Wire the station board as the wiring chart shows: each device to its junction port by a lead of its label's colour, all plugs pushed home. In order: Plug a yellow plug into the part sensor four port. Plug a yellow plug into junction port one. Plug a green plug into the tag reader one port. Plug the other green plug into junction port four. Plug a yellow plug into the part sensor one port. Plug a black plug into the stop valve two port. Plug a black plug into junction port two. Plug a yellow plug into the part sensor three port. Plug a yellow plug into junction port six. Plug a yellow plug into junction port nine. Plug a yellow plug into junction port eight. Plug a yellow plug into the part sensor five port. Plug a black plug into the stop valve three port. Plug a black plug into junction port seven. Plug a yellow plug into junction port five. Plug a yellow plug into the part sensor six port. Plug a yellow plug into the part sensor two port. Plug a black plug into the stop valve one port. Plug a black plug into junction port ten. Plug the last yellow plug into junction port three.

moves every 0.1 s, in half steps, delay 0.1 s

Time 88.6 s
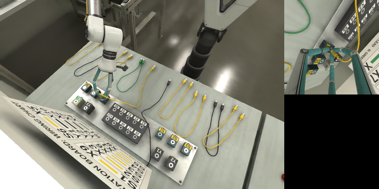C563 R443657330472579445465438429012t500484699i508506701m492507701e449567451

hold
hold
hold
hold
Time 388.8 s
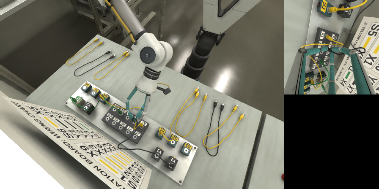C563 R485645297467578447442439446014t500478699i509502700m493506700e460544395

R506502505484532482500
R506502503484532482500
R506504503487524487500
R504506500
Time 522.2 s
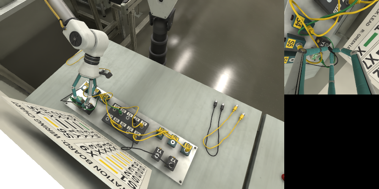C563 R425647315465574443465433434015t500478699i507505700m491505700e399548414

R504504502
R506508503
R506510503
R506510503
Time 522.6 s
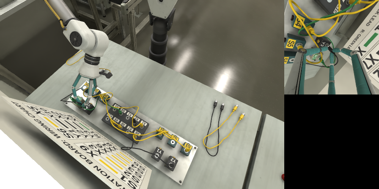C563 R425647315465574443465433434015t500478699i507506700m491506700e399548414

R504510502
R504510502
hold
hold
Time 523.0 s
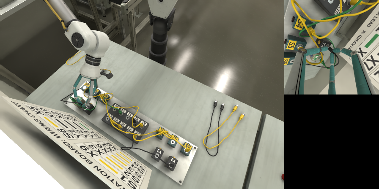C563 R425648315464574443465433435016t500478699i507507700m491507701e399549413

R502506502
hold
hold
hold
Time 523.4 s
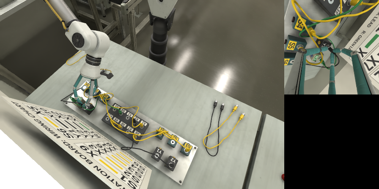C563 R425648315464574443465433435016t500478699i507508700m491508701e399549413

hold
R502508502
R504510504
R504512504
R503514506
Rm509495497
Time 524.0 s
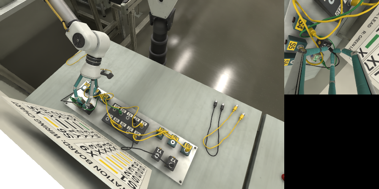C563 R425649316464574443465433435017t500478699i507508700m491509701e399549413

R501516506i491494497m509494497
R502516504i495495498m505496498
R502516504
Rm506496498
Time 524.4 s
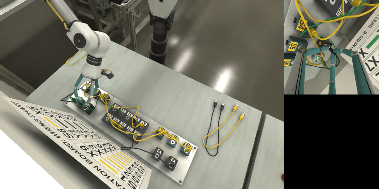C563 R425650316464574443465432435018t500478699i507510700m491509701e399550413

hold
hold
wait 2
R502504500
R500500498
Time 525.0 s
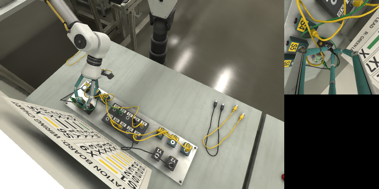C563 R425650316464574443465433435019t500478699i507510700m491510701e399550413

R500496496
R498494496
R500492496
R500490498
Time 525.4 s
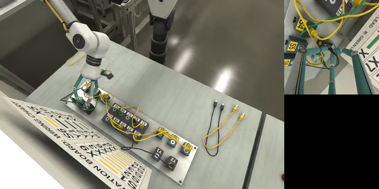C563 R425649316465574443465433434017t500478699i508508700m491508700e399549413

R500490498
R502490500i494499498
Rm505499499
R504492502i495499499
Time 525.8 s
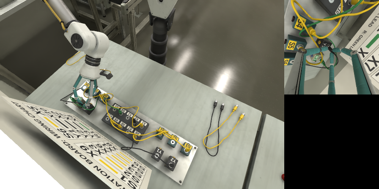C563 R425649315465574443465433434015t500478699i508505700m491505700e399549413

hold
hold
hold
Ri504502500m496502500
Ri503502499m497502499
